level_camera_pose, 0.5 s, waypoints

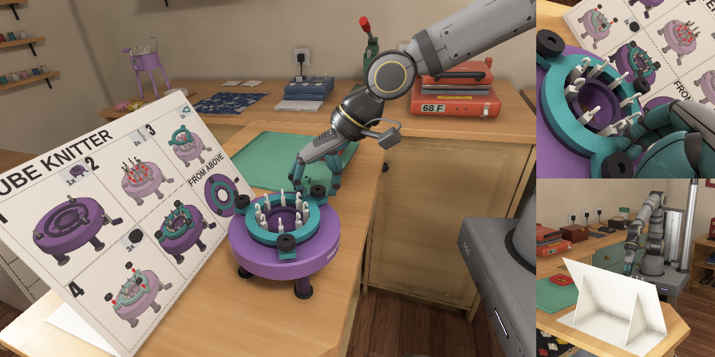R 54 305 445, 0 100 0, -99 0 12, 36, tips 12 15 105, 18 63 105, 3 64 105. Base. Camera 425, -6 52 85, 99 11 0
R514576361500600500401500512036t500500500i500500500m500500500 B500500500

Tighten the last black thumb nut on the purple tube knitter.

R514576361500600500401500511026t500506500i500495500m500495500
